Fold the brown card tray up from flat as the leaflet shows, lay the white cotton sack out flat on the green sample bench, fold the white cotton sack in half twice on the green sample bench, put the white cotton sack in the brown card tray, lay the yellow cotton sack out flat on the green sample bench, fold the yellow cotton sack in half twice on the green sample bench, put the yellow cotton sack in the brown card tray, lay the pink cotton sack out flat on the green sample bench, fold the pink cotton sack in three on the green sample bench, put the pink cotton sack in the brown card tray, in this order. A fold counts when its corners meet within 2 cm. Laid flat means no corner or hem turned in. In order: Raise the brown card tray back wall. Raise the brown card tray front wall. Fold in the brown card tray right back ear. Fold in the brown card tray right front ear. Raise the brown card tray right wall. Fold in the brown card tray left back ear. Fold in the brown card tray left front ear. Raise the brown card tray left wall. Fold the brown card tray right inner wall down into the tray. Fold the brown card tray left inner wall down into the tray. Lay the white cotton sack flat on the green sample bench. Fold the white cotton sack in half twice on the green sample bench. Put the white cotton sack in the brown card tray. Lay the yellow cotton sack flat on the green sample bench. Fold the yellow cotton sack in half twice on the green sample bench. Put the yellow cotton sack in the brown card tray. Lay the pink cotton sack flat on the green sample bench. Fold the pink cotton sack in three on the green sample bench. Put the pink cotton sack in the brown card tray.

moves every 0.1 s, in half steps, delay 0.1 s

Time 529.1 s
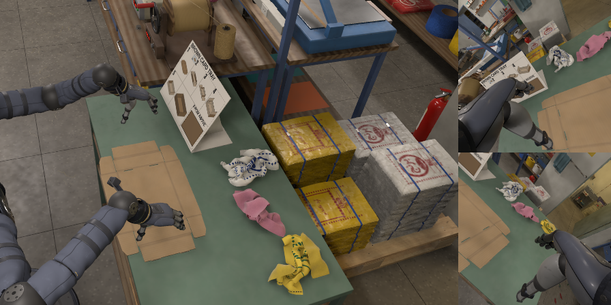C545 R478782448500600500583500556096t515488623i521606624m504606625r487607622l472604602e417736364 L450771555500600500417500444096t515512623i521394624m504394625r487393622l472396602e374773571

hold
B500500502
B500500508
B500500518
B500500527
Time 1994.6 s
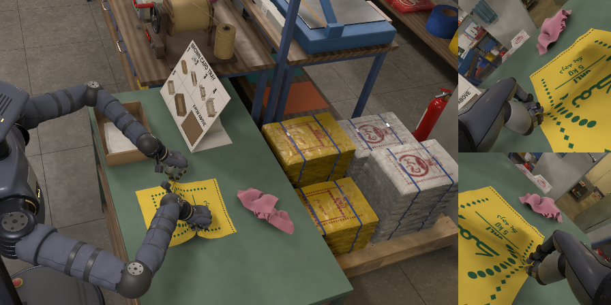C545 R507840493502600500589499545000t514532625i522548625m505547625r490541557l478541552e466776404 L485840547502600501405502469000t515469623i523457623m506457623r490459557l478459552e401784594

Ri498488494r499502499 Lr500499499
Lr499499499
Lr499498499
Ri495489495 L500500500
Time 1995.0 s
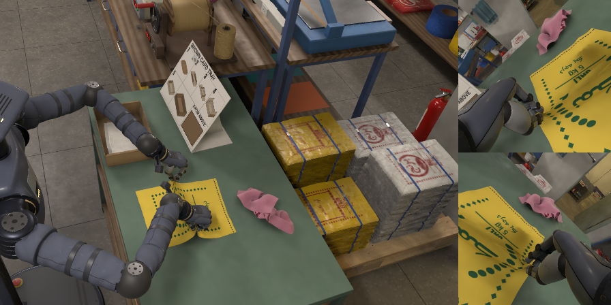C545 R507840493502600500589499545000t515532625i526547624m505547626r490543556l478542551e466776404 L485840547502600501405502469000t515469623i523457623m506457623r490458556l478458551e401784594

Ri494490496
hold
hold
Ri497488494
hold
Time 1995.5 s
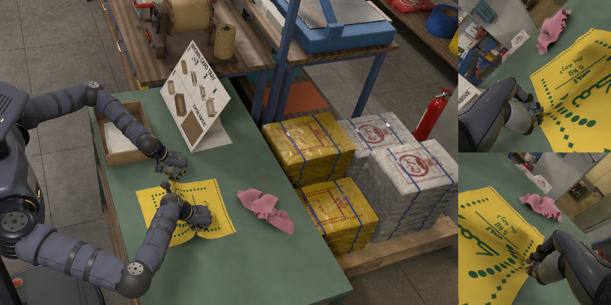C545 R507840493502600500589499545000t514532625i521548625m505547625r490543556l478542551e466776404 L485840547502600501405502469000t515469623i523457623m506457623r490457556l478458551e401784593

hold
hold
hold
hold
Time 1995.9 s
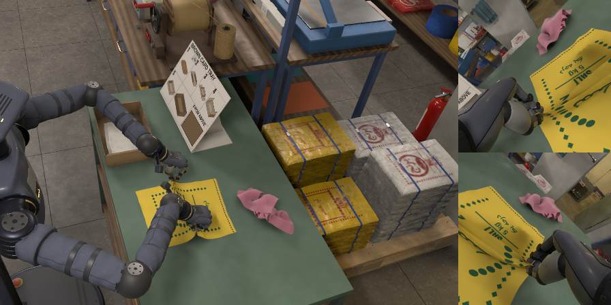C545 R507840493502600500589499545000t514533625i521548625m505547625r490543556l478542551e466776404 L485840547502600501405502469000t515469623i523457623m506457623r490457556l478458551e401784593

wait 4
R489478497499500503500 L489480497499500503500
R475456490e497472486 L478456491e493472513
R461430484498502505500e495460478 L464428487498502505500e490460516
R452414480497502508500e492456475 L453412483497504508500e487456518
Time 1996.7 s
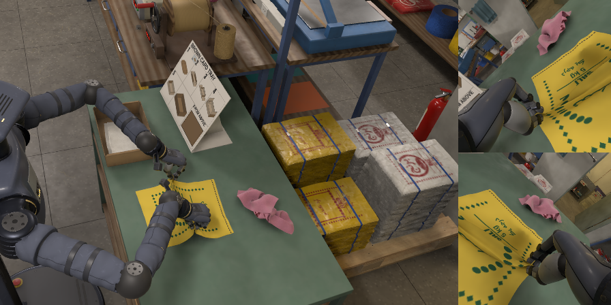C545 R505835492500600500589500545000t514533625i521548625m505547625r490543556l478542551e466774402 L483835546501600500405501469000t515469623i523457623m506457623r490457556l478458551e401781595

R446406478497500511500e491454473 L445406481497506511500e489452514
R441408476497498511500e488456472 L442410478497506511500e489450514
R435412475497496511500e486460473 L438414475497506511500e487452509
R430418473495494512500e486460476 L432418472495506512500
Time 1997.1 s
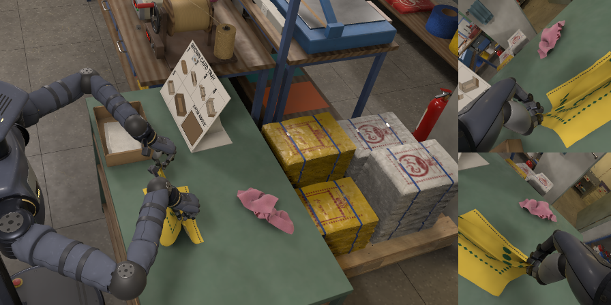C545 R493816487494600498589506545000t514533625i521548625m505547625r490543556l478542551e464764396 L472816542495600498404494472000t515469623i523457623m506457623r490457556l478458551e398771598

R426428470496494513500e484462477 L426428468494506514500
R421440468495496516500 L421440468494506514500
R411460467493498517500 L412460464493504517500
R405478463490498521500 L404480461493502522500
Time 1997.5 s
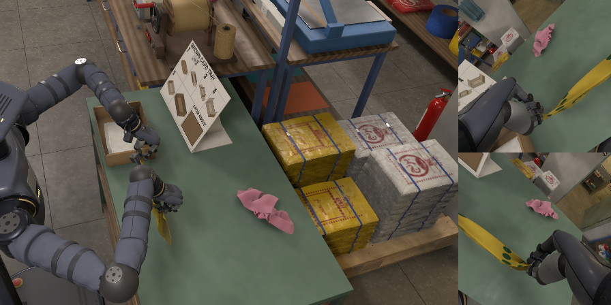C545 R477801481485599495587515548000t514533625i521548625m505547625r490543556l478542551e460757390 L456800535486599495404485477000t515469623i523457623m506457623r490457556l478458551e395763600

R401490461490498525500 L401490461492500524500
R400496461491500527500 L401496461490500525500e496490502
R400502461488500529500 L400504459488500529500e498496501
R404508461487500531500 L404510461487500531500e502506499
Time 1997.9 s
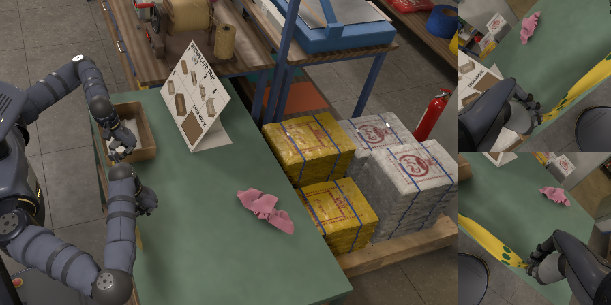C545 R455798473470595489583532547000t514532625i521548625m505547625r490543556l478542551e457755386 L434798527471595489407469479000t515469623i523457623m506457623r490457556l478458551e394761600

R422510470489500528500 L421512468489500528500e504506498
R444508479492500520500 L443508477493500522500
R471506488495500512500 L471504488
R489502497 L491502496498500505500
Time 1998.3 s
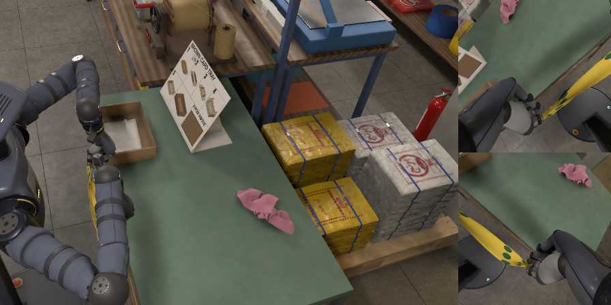C545 R437799466454587482575549544000t514532625i521548625m505546625r490543556l478542551e456755384 L416799520454587482415451481000t515469623i523457623m506457623r490457556l478458551e394761600

hold
hold
hold
hold
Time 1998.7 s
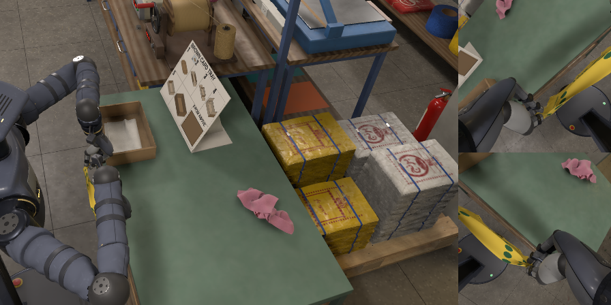C545 R436799465452586481574551543000t514532625i521548625m505546625r490543556l478542551e456755384 L415799520452586482416449482000t515469623i523457623m506457623r490457556l478458551e395761600

hold
hold
hold
R500500500
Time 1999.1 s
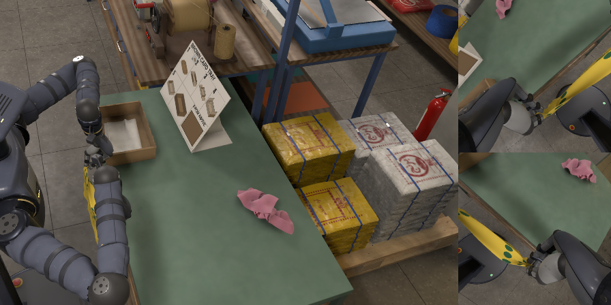C545 R436799465452585481574551543000t514532625i521548625m505546625r490543556l478542551e456755384 L415799520452586482416449482000t515469623i523457623m506457623r490457556l478458551e395762600

hold
hold
hold
hold
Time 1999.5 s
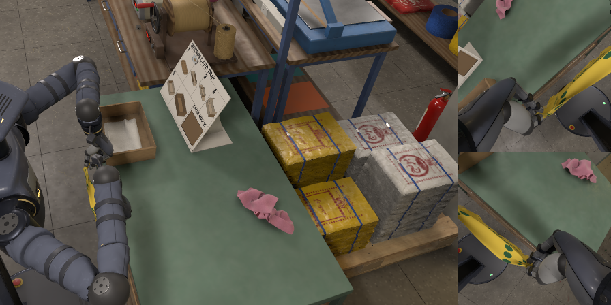C545 R436799465452585481574551543000t514532625i521548625m505546625r490543556l478542551e456755384 L415799520452586482416449482000t515469623i523457623m506457623r490457556l478458551e395762600

hold
hold
hold
hold
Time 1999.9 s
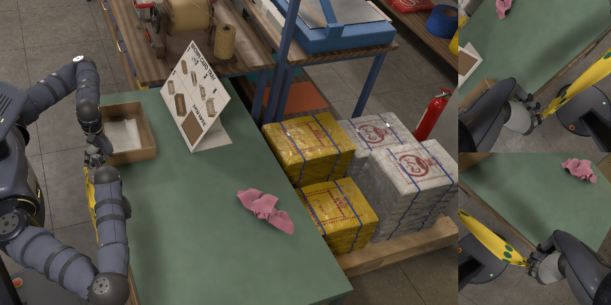C545 R436799465452585481574551543000t514532625i521548625m505546625r490543556l478542551e456755384 L415799520452586482416449482000t515469623i523457623m506457623r490457556l478458551e395762600

hold
hold
hold
hold
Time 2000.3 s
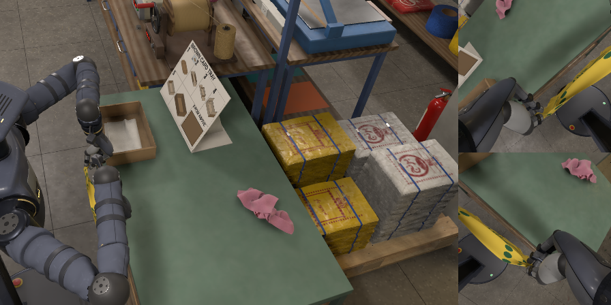C545 R436799465452585481574551543000t514532625i521548625m505546625r490543556l478542551e456755384 L415799520452586482416449482000t515469623i523457623m506457623r490457556l478458551e395762600

hold
hold
hold
hold
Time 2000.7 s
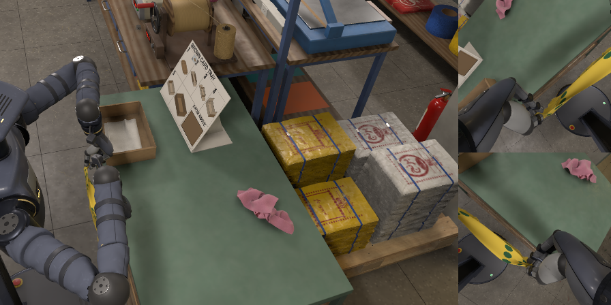C545 R436799465452585481574551543000t514532625i521548625m505546625r490543556l478542551e456755384 L415799520452586482416449482000t515469623i523457623m506457623r490457556l478458551e395762600

hold
hold
hold
hold
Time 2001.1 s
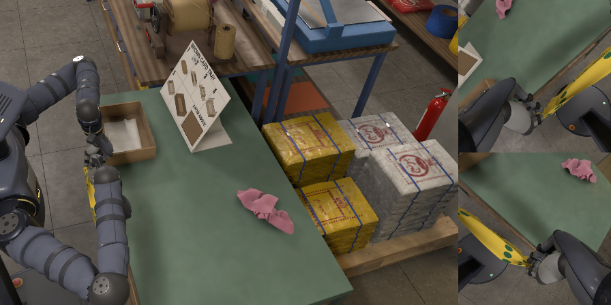C545 R436799465452585481574551543000t514532625i521548625m505546625r490543556l478542551e456755384 L415799520452586482416449482000t515469623i523457623m506457623r490457556l478458551e395762600

hold
hold
hold
R500518500 L500518500498500501500
R500540500499500503500e501512497 L500540500497500504500
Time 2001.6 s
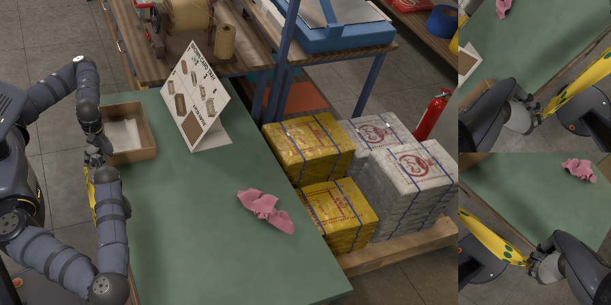C545 R436799465452586481574551543000t514532625i521548625m505546625r490543556l478542551e456755384 L415800519452586482416449482000t515469623i523457623m506457623r490457556l478458551e395762600

R500562500498500505500 L500562500498500505500
R503578501497500508500 L503578501498500505500
R506582504 L506584504
R514578506500500500500 L514578506
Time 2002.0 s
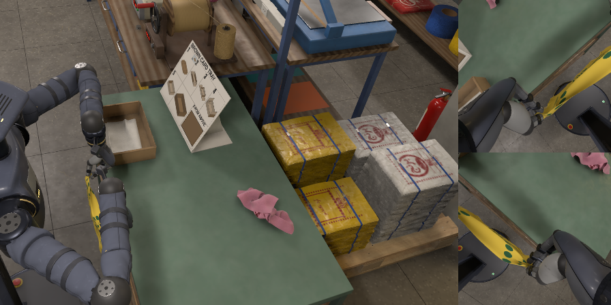C545 R436814465448583480572556542000t514532625i521548625m505546625r490543556l478542551e457760384 L415814520448583480418445483000t515469623i523457623m506457623r490457556l478458551e394770601

R533564512503500489500 L531562513503500489500
R550550519508500480500 L551550521508500480500
R559544524511500474500 L562544525510500475500
R565542525511500472500e505512506 L566540527511500472500
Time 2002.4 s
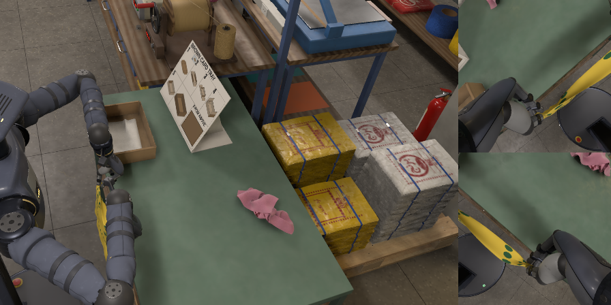C545 R445827469456588483576547544000t514532625i521548625m505546625r490543556l478542551e458768385 L424828523456588483414453481000t515469623i523457623m506457623r490457556l478458551e393778601

R567536526511502472500 L566536529511498474500
R571530529510502475500 L568532528510498475500e501506497
R573526528511502477500 L573526528510498475500
R573524528509502478500 L574524530509498478500
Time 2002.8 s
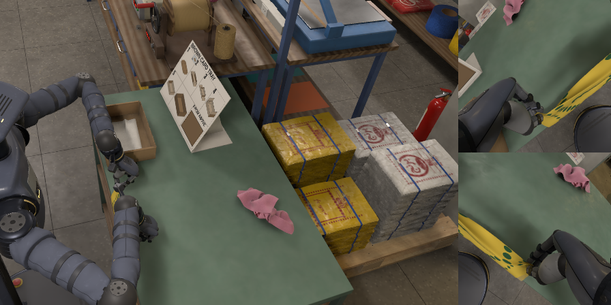C545 R461836475473596489584529547000t514533625i521548625m505546625r490543556l478542551e459771387 L439836529473596490407472478000t515469623i523457623m506457623r490457556l478458551e392781601

R574522530508504476500 L574522530509496478500
R574520530508504476500 L574520530509496478500
R571520529509502478500 L571520529509498478500
R567518526510502479500 L567518526509498478500e509510491
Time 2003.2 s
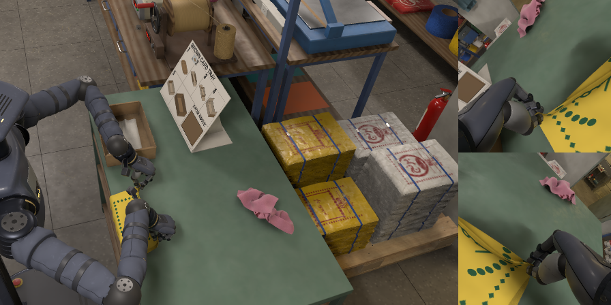C545 R477841481489599495588512546000t514533625i521548625m505547625r490543556l478542551e461775391 L456841536489599496404488474000t515469623i523457623m506457623r490457556l478458551e393783600

R562516525508502480500 L561516523508498480500e508506494
R558514522508502480500 L558514522506498481500e509508491
R556514521509502482500 L557514523506498481500
R557514523509502482500e506510517 L555514524506498481500
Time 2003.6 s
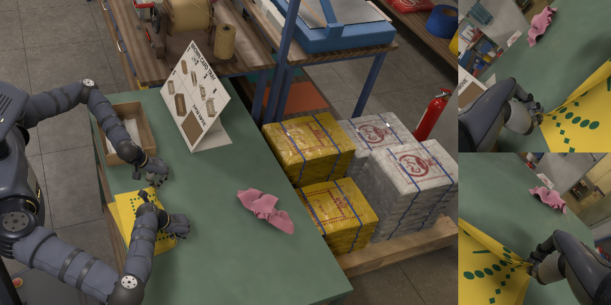C545 R491845486503600501589497545000t514533625i521549625m505547626r490543556l478542551e463778395 L470845541503600502404503473000t515469623i523457623m506457623r490457556l478458551e395785598

R557514523507502483500e506516521 L554514522507498483500
R554512522507502483500e505518518 L553514520507498483500
R542512517506502486500e503516514 L545510518505500484500
R531510511505500488500 L531508513503500489500
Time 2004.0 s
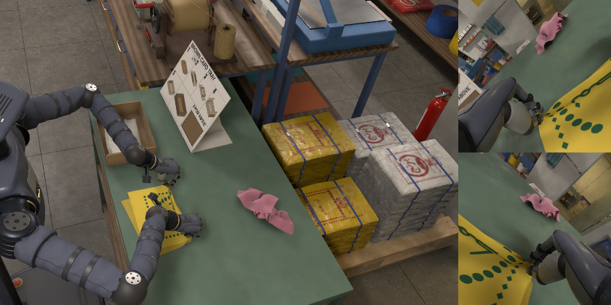C545 R504848491515599506589484543000t514533625i521549625m505547626r490543556l478542551e464782399 L482848546515599507405517472000t515469623i523457623m506457623r490457556l478458551e397789596

R516504505 L515504508504500494500
hold
hold
hold
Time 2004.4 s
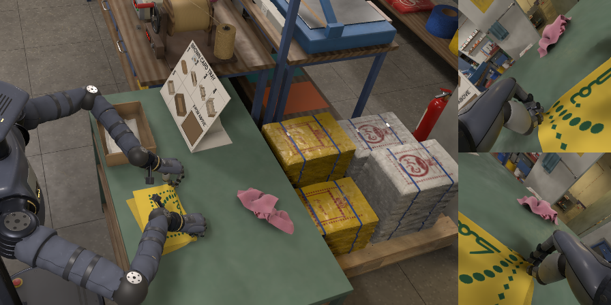C545 R507849492519598508588480543000t514533625i521549625m505547626r490543556l478542551e464783401 L485848547519598508406521473000t515469623i523457623m506457623r490457556l478458551e398790595

R501500502t504525491i498487495 Li497506497
R503502501499500498500t503516494i501495498m501498496r500499502l500500501 L500502500t502488496i500498500m500498499r500501502l500501501
R505502502501500497500t502499499i504516502m502516500r500498506l500499503 Lt501502500i502483503m501481502r500501503l500501503
R505502502t501487500i504520501m501527500l501497506 Lt500512501i501471502m500473502r500502508l501502507
R506500504501500497500t500482500i501523500m500525500r500499508l501498506 L503500501t499516502i501475501m500478501r500501505l501501504
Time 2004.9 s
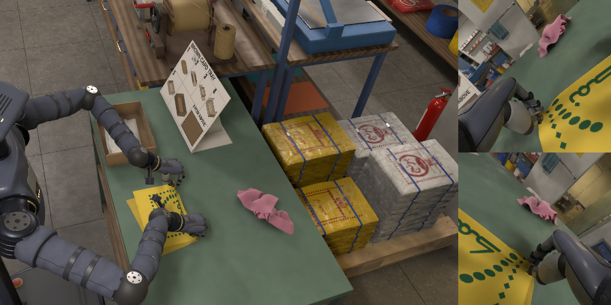C545 R507849493520598508588479543002t515535624i522552626m506551625r490542558l478541552e464784401 L485849547519598508406521473000t516467623i524452624m506451624r490458557l478459552e398790595

R506500504t499486501i501515499r500499505 Li499483499m500484500
R505502504501500497500i501508499m500505500l500500503 Lt500504500m500492500r500500502l500500502
R506502504501500497500t500497500r500500501 L500500500498500501500t500501500i499497500
R516502505502500495500 L499492498497500504500r500500502
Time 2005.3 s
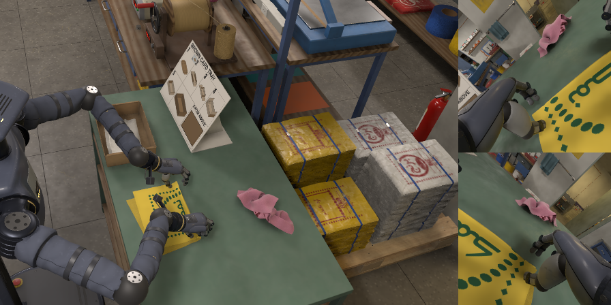C545 R509849493521597508587477543041t515519624i524575625m506576625r490540565l478539559e464784402 L486849548519598508406521473041t515481624i524426625m506426625r490459563l478460557e398790595

R527500509504500494500 L497480499496500506500r500500502l501500501
R533490512502500495500 L492468497497500511500
R532476510 L486462498496502513500r500501501
R516448505497500508500e508458507 L471452497492506520500l500500501e495458516
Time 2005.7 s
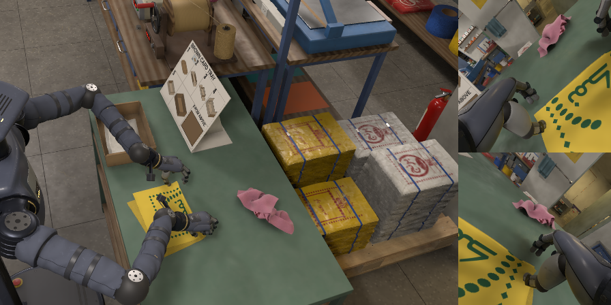C545 R514848495525596510586474543043t515518624i524576625m506576625r490540566l478539560e465785404 L485845547515599506405516472042t515482624i523425625m506425625r490459565l479461559e398788595

R493428495494500519500e508438498 L455450496492510524500e488454520
R464432478491496522500t500501500 L447454493493510522500e481464521
R440452461489492523500 L443464489493508517500e479472520
R428466451491490522500 L442470487494506514500
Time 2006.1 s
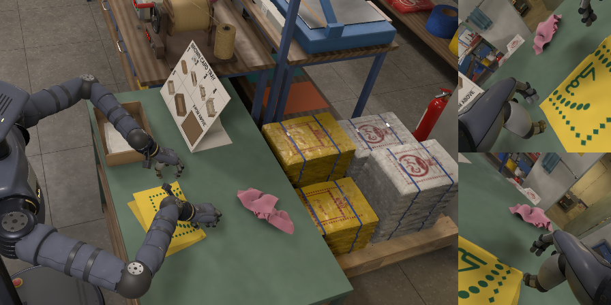C545 R512836494514599506588485545043t515518624i524576625m506576625r490540566l478539560e466775402 L476835546500600500403500478042t515482624i523425625m506425625r490460566l478461560e396779599

R422472448491490522500 L444474486495508512500
R419474447491490522500 L442476487495508512500
R419474447491490522500 L441474490495506512500
R419476447491488522500e470478450 L442474487493506513500
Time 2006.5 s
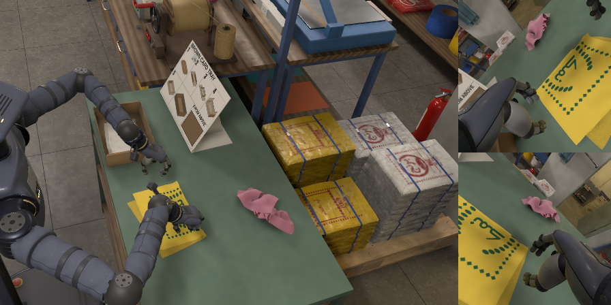C545 R498830484500600501586500551042t515518624i524576625m506576625r490540566l478539560e461769391 L464830543492600497402491483042t515482624i523425625m506425625r490460566l478461560e390776603

R423476450491490522500e472476454 L444476486495508512500
R436480458494492519500 L454480490496506509500
R456486471496494513500 L468486494497504508500
R477494485 L483494497498502505500
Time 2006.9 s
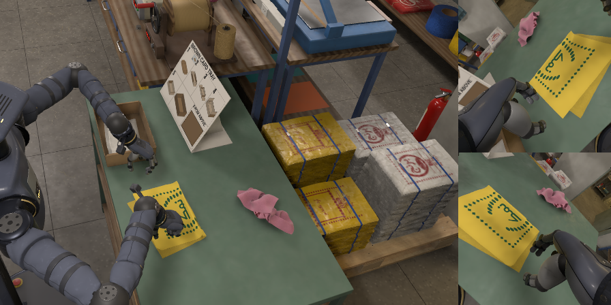C545 R479824472483598494580517557042t515518624i524576625m506576625r490540566l478539560e455765381 L450824541483598493402482488042t515482624i523425625m506425625r490460566l478461560e385773606

R493498495497498504500
hold
hold
R495506507 L499504498500510500500
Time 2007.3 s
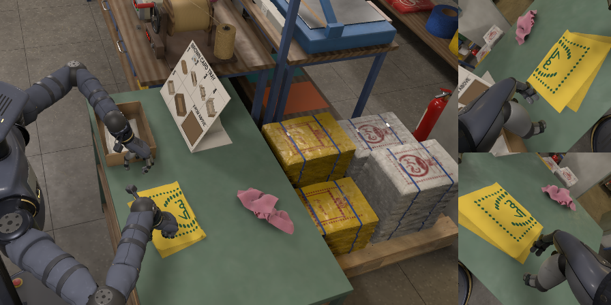C545 R475823470480598492579521558042t515518624i524576625m506576625r490540566l478539560e454765379 L448823540481598493403480489042t515482624i523425625m506425625r490460566l478461560e385773607

R488512515499502498500 L499512498500520500500
R479520524 L500520500501532497500e486506507
R474526529497502499500 L501526502501542497500e484504508
R472528532 L500528500501546497500
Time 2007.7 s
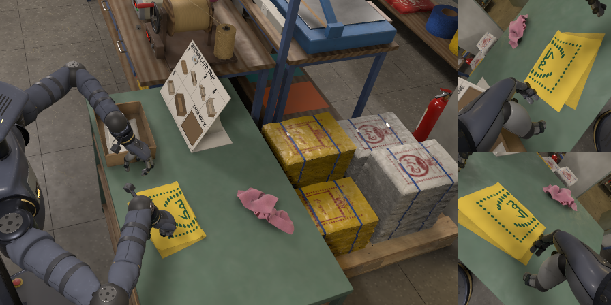C545 R473825473481598492579520558042t515518624i524576625m506576625r490540566l478539560e456765382 L448826540480598496402481503042t515482624i523425625m506425625r490460566l478461560e383774607

R472528532497500499500 L500528500501546497500
R472528532497500499500 L499528498500544496500
R472528532497502499500 L500528500500544496500
R472526532 L498528501501546497500
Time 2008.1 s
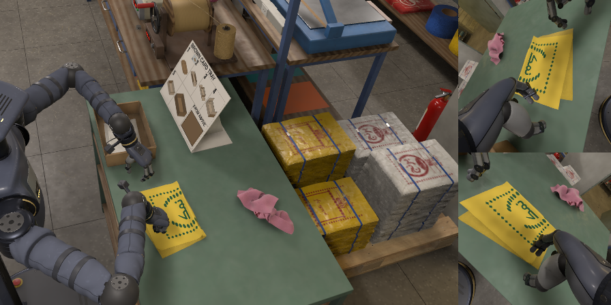C545 R468831479481598490580521557042t515518624i524576625m506576625r490540566l478539560e461768390 L448831540482598503407482533042t515482624i523425625m506425625r490460566l478461560e381776608

R472526532497502499500 L498528501501546497500
R471528531e518506549 L499528498501546497500
R473528530e515508546 L499528498501544497500
R478526527497500499500e513514543 L500528500501538497500
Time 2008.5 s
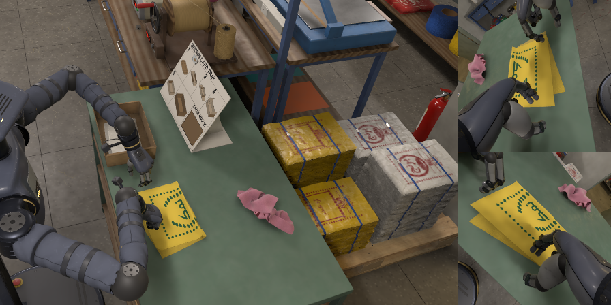C545 R461838487481598488581522555042t515518624i524576625m506576625r490540566l478539560e465770400 L448838540487599509426484565042t515482624i523425625m506425625r490460566l478461560e381779608

R481530521 L497528499501528497500
R490532512 L497530499499516498500
R495530503 L500530500
R499524498 L500526500e503506496
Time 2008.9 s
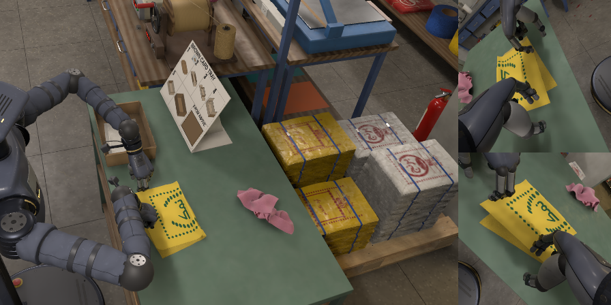C545 R457844492482597487581523555042t515518624i524576625m506576625r490540566l478539560e468774408 L448844540491599512442485580042t515482624i523425625m506425625r490460566l478461560e381782607

R499518498 L499520498
R500510500 L500510500502500499500
hold
hold
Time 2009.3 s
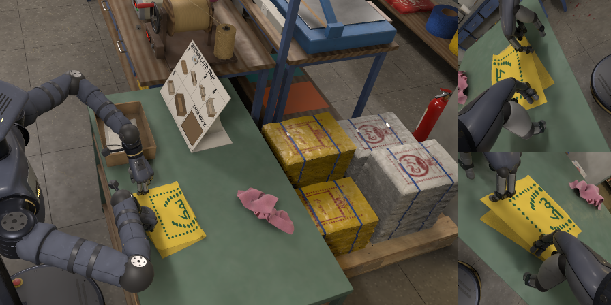C545 R457848492481597487581523555042t515518624i524576625m506576625r490540566l478539560e467776408 L448849540491599512442485580042t515482624i523425625m506425625r490460566l478461560e382783607

hold
R497500499
R496502497
R497504499 L500502500
R500506500 L500506500
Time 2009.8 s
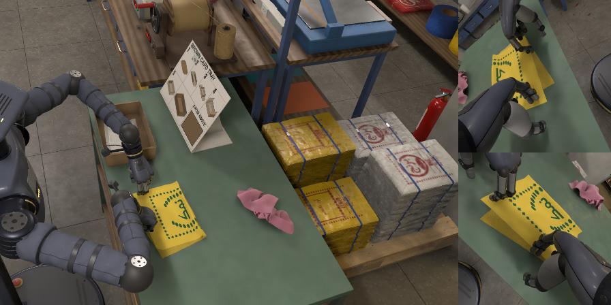C545 R456848491482597487581522555042t515518624i524576625m506576625r490540566l478539560e467777408 L448849540491599513442484580042t515482624i523425625m506425625r490460566l478461560e382783607

R500504500
hold
hold
L498500496500498500500
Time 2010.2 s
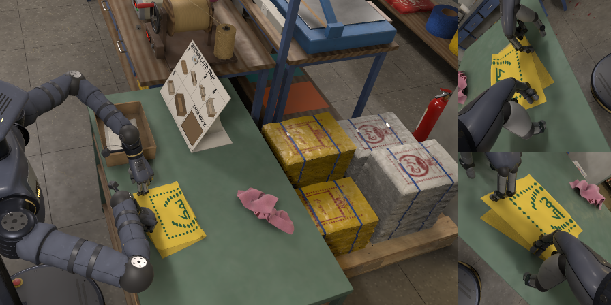C545 R456849491482597487581522555042t515518624i524575625m506576625r490540566l478539560e467777408 L448849540491599513442484580042t515482624i523425625m506425625r490460566l478461560e382784606

L496500493
L492500488500496500500
L490500485500494500500
Ri500500501 L490500485500494500500
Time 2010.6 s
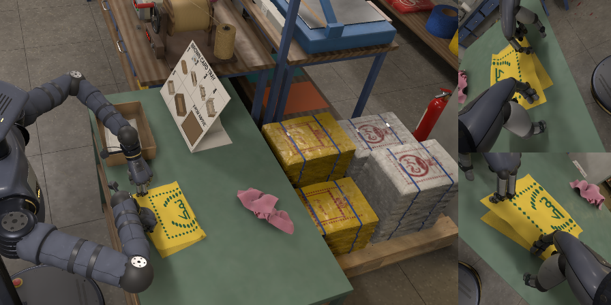C545 R456849491482597487581522555042t515518624i524575625m506576625r490540566l478539560e467777408 L447849539491599512440484578042t515482624i523425625m506425625r490460566l478461560e382784606

L490500485
L489500483500496500500
L489500483500494500500
L490500485500494500500
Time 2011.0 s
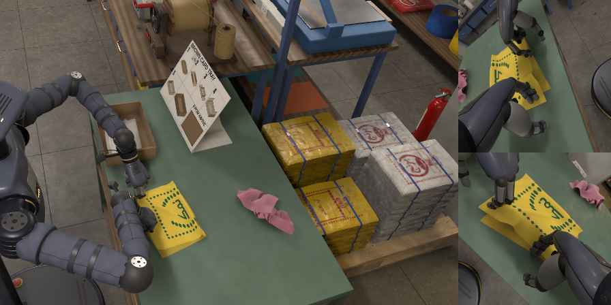C545 R456849492482597487581522555042t515518624i524575626m506576625r490540566l478539560e467777408 L445850535490599512437484576042t515482624i523425625m506425625r490460566l478461560e382784606

Ri499500500 L491500487500494500500
L492500488
L495500491500498500500
L497500495
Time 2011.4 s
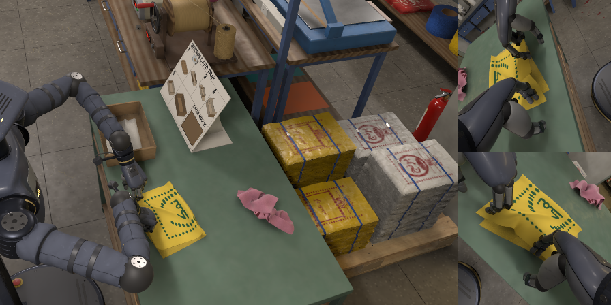C545 R456849491482597487581522555042t515518624i523575626m506576625r490540566l478539560e467777408 L443850533490599512434485574042t515482624i523425625m506425625r490460566l478461560e382785606

hold
Ri501501499 Li501500500
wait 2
R500492500 L500492500
R502480499i500501500 L499484498
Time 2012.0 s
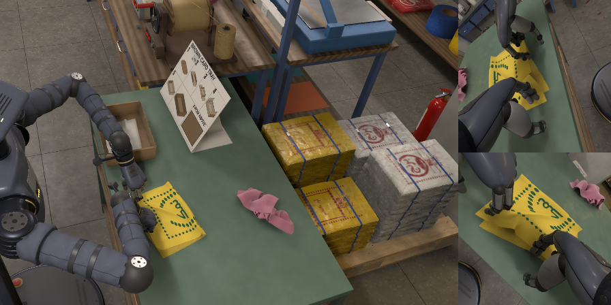C545 R456849491482597487581522555042t515518624i524575625m507576625r490540566l478539560e467777408 L443850532490599512434484573042t515482624i524425625m506425625r490460566l478461560e383785606

R508470494 L498478492
R520470483 L494476480i499500500
R544476462502500499500 L491482455e528492488
R563486443 L488492437500498500500
